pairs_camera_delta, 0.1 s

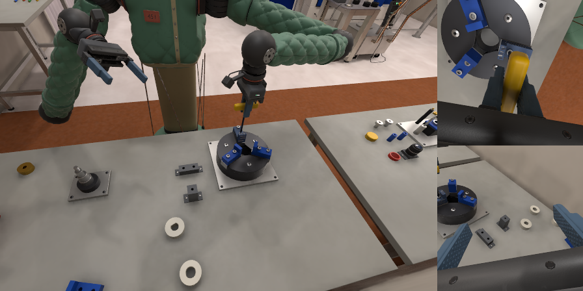R -249 -183 540, 69 72 -7, -40 30 -86, 110. L 90 -116 675, -6 64 76, -26 -75 61, 17. Camera 648, 6 -65 -76

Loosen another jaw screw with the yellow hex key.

R: position x=+0 y=+0 z=+0 rotation rx=-0.1 ry=+0.0 rz=+0.0 | L: position x=-1 y=+0 z=+0 rotation rx=+1.6 ry=-16.5 rz=-19.4 grip=-17
